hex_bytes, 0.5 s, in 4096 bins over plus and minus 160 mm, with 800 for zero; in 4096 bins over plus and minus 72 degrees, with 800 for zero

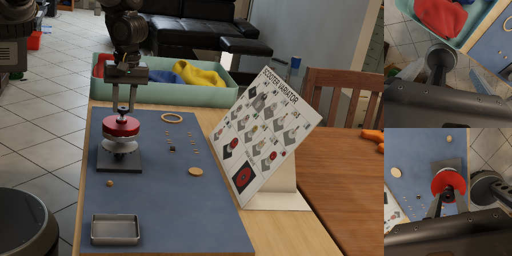R -123 452 1116, 0 100 0, -97 0 -24, 31. L -319 299 1624, 0 100 0, 52 0 -85, 110. Base. Camera 623, 5 40 92, 99 -13 0

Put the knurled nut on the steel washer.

80081681C800800800C11800800800800800800000800800800
